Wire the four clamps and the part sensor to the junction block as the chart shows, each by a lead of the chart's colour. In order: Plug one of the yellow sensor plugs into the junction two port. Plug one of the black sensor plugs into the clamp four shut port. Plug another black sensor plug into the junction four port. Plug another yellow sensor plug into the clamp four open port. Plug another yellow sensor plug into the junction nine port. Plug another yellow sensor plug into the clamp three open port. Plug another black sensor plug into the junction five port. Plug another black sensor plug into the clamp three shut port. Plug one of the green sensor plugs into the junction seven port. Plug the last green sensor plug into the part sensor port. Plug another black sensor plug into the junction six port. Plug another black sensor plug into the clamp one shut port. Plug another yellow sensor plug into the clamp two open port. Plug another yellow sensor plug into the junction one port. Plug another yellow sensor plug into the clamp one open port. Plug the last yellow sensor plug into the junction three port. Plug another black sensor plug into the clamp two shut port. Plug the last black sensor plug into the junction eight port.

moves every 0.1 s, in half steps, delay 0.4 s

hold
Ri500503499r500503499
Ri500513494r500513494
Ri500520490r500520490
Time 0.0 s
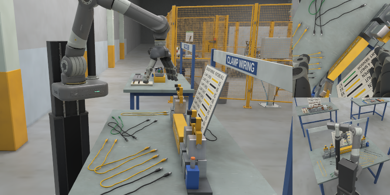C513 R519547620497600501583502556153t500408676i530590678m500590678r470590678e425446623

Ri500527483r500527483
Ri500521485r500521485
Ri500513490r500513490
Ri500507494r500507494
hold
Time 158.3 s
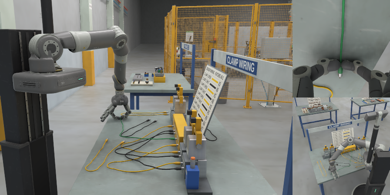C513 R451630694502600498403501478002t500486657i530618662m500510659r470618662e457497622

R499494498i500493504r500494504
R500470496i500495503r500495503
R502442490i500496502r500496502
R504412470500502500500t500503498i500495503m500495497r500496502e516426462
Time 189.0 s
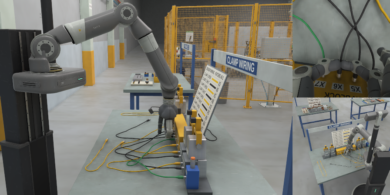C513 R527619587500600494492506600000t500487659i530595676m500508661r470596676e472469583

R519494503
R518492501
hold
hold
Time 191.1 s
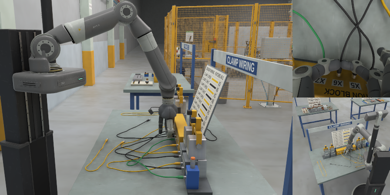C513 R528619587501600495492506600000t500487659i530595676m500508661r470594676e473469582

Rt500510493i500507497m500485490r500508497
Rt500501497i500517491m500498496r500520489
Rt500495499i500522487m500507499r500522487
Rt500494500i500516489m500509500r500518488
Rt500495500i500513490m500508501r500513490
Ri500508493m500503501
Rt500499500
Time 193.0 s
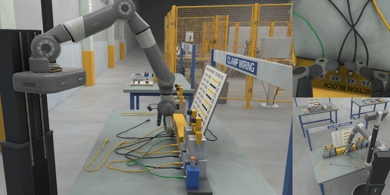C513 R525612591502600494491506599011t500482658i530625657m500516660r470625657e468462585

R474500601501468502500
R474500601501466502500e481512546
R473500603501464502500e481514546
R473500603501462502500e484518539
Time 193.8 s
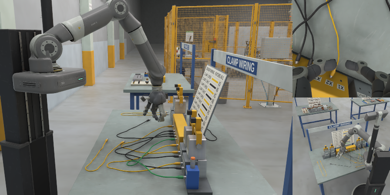C513 R513609632502600496453504588018t500478658i530625657m500519661r470625657e460464604

R475502603501470502500
R476502600501474502500
R476502591501478502500
R479504581503488501500
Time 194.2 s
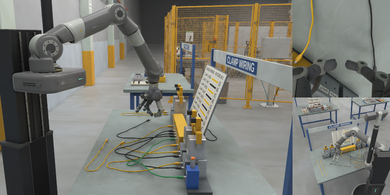C513 R507610654501600497430503572018t500478658i530625657m500519661r470625657e457471612

R482508569502496499500
R486514552
R490516537
R495512519
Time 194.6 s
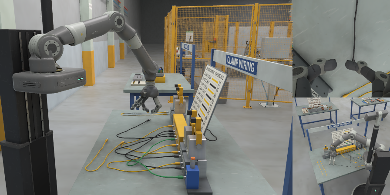C513 R502610676499600497418501557018t500478658i530625657m500519661r470625657e454480620

hold
hold
hold
R495520493
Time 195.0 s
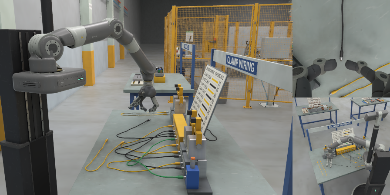C513 R499613687500600497418502557018t500478658i530625657m500519661r470625657e452486625

R493542488e499520507
R492558486
R491560489
R494550492500502500500
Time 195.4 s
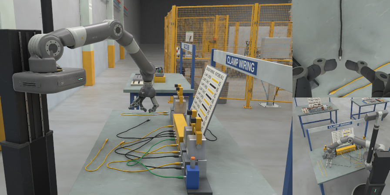C513 R499614687500600497418502557018t500478658i530625657m500519661r470625657e452487625

R499532498
R500516500
hold
Rm500501500
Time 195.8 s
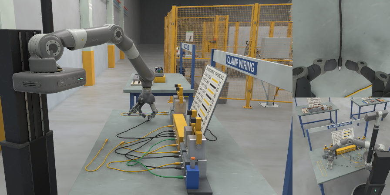C513 R497627684500600497418502557018t500478658i530625657m500519661r470625657e452495626

Rt500506500m500496500
Rm500495500
Rm500495500
Rt500504500m500495500
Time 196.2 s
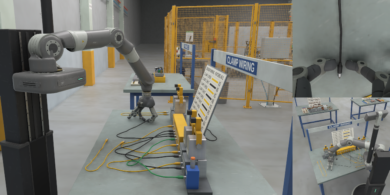C513 R497630684500600497418502557018t500478658i530625657m500519660r470625657e452497626

Rt500503500m500495500
Rt500503500m500495500
Rt500504500m500495500
Rt500500499i500499501m500498499r500499500
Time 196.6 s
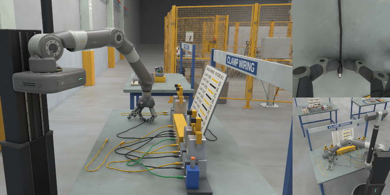C513 R497630684500600497418502557007t500484658i530625657m500514660r470625657e452496626

Rt500503498i500495504m500494497r500497503
Ri500493506r500493506
Rt500504498i500492506m500494497r500493506
Ri500492506
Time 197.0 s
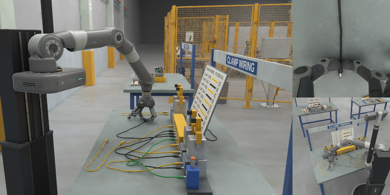C513 R497630684500600497418502557002t500486659i530625657m500511661r470624657e452496626

Ri500492506r500497502
hold
Ri500493505
R503500497
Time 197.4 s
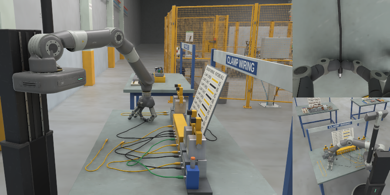C513 R497629684499600497418501557000t500486658i530617663m500509660r470617664e452496626

R503484497
R506466498
R504452500499502498500
R506446499500508500500
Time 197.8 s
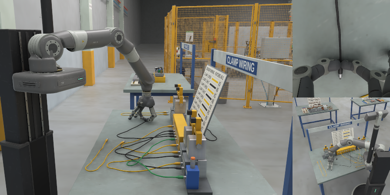C513 R497629684499600498418500557000t500487658i530613666m500509660r470614666e453496626

R517446499502526504500
R528448499505544507500i500497502m500494497r500503497
R539460499508558508500t500504498i500494503r500502499
R548476501509566507500i500494504m500493496r500501499
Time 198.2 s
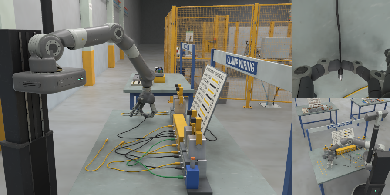C513 R498620684499600498420501560000t500487657i530609669m500509660r470611668e452488625

R553500501509568507500t500505498i500493504m500492496r500501499
R555520500511564504500i500493504r500500499
R550528500510554502500
R545528498509542500500i500496502r500503498
